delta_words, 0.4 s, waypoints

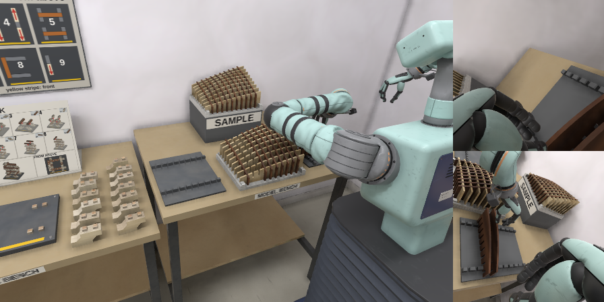R 663 390 1077, 0 100 -1, -90 0 45, 13, tips 13 26 105, 18 52 106, 3 52 106. L 412 542 1091, -1 100 4, 32 4 -95, 12, tips 13 -27 104, 18 -51 105, 3 -52 105. Base. Camera 658, 2 52 85, 100 -4 0

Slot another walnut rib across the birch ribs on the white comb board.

R right 0 tipaway 0 open 1t500500500i500500500m500500500 L right 18 down 6 away 7 ccw 8 close 1t500501500i500500500m500500500 B500500500
